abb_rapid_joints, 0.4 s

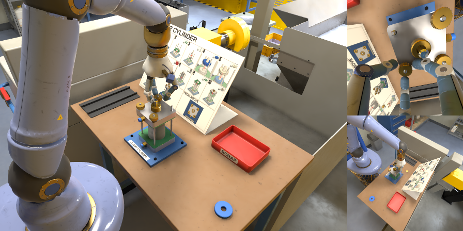R joints 3 15 18 104 -6 61 -111, 472 91 164, 0 0 -100, -63 78 0, 33, tips 0 -24 146, 21 12 146, -22 12 146. Torso joints 514. Base. Camera 1 -407 646, 57 52 -64, 69 -72 3
MoveAbsJ [2.9,15.4,18.4,104.3,-5.8,61.1,-111.3], vmax, fine, tool0;
g_MoveTo 32.9;
Set_thumb [0.0,-24.1,146.2];
Set_index [21.0,12.0,146.2];
Set_middle [-21.8,12.1,146.1];
Set_torso [513.7];
Set_base [0.0,0.0,0.0];

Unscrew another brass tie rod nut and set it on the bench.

MoveAbsJ [1.5,15.4,16.3,104.2,-4.7,61.4,-98.4], vmax, fine, tool0;
g_MoveTo 35.0;
Set_thumb [0.0,-24.9,146.2];
Set_index [22.2,12.5,146.2];
Set_middle [-22.9,12.9,146.1];
Set_base [0.1,-0.1,0.0];
